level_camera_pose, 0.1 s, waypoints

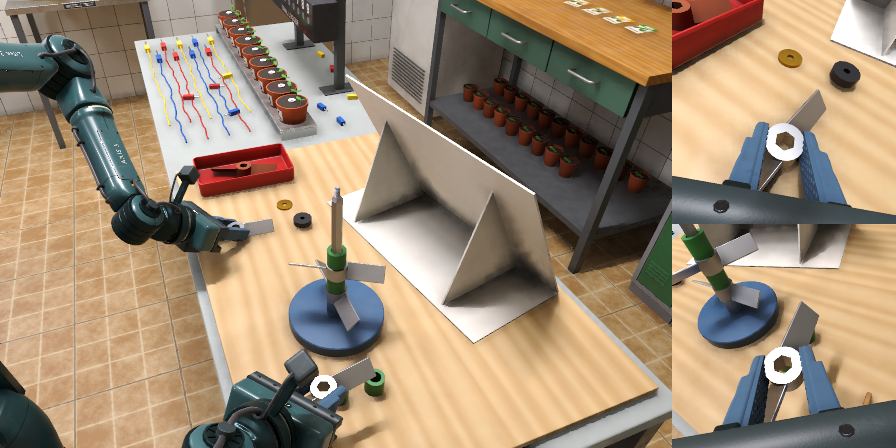R -13 552 362, 42 54 73, 86 1 -50, 29. L -184 627 752, 57 58 59, 72 0 -69, 29. Camera 656, 0 63 77, 100 0 0
R497638341542554573586501450029 L454657438557558559572500431029

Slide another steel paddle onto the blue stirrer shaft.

R497630346530549582594501465000 L454657438557558558571500430000
